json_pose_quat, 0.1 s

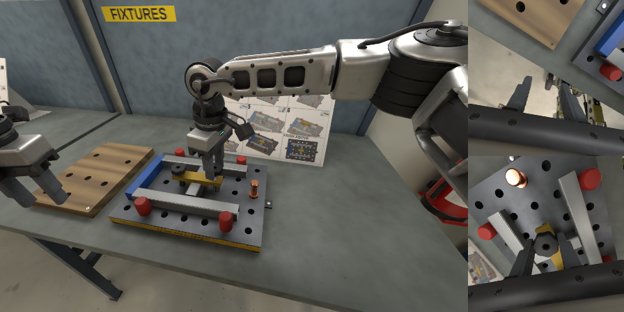R 456 5 105, 0 0 -100, -86 50 0, 37. L 375 322 132, 0 0 -100, 2 -100 0, 46. Base. Head -6 37. Camera 126 -9 393, 79 -8 -61, -10 -100 0
{"right": {"position": [0.456, 0.005, 0.105], "rotation": [0.001, -0.499, 0.867, 0.000], "gripper": 0.037}, "left": {"position": [0.375, 0.322, 0.132], "rotation": [0.001, -1.000, -0.011, 0.001], "gripper": 0.046}, "base": [0.000, 0.000, 0.000], "head": [-0.100, 0.650]}

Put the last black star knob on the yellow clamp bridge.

{"right": {"position": [0.457, 0.005, 0.101], "gripper": 0.024}}
